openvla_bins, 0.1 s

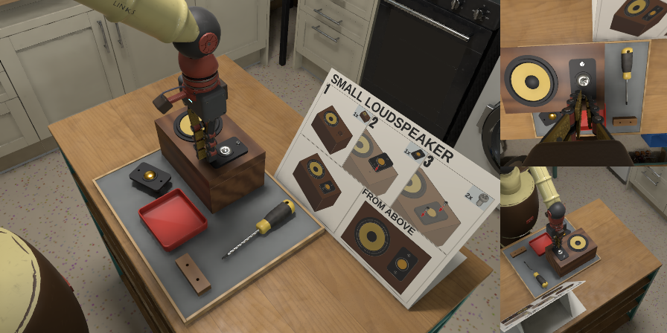R -88 -32 902, 0 68 74, 59 59 -55, 7. Camera 803, 0 -67 -74

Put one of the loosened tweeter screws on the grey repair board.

128 126 126 128 128 128 0
